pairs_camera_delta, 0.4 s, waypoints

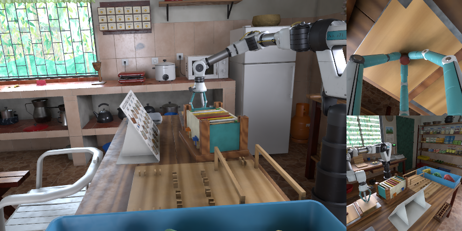R 166 -6 1609, 4 96 26, -24 -24 94, 17, tips 0 -14 199, 14 8 199, -13 7 199. Base. Camera 496, -4 -96 -26

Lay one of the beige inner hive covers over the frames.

position x=-3 y=-104 z=-39 rotation rx=+0.0 ry=+0.1 rz=+0.0 grip=-15 thumb thumb_x=+0 thumb_y=+12 thumb_z=-4 index index_x=-16 index_y=-10 index_z=-6 middle middle_x=+15 middle_y=-9 middle_z=-6 | base forward=+0 left=+0 turn_left=+0.0
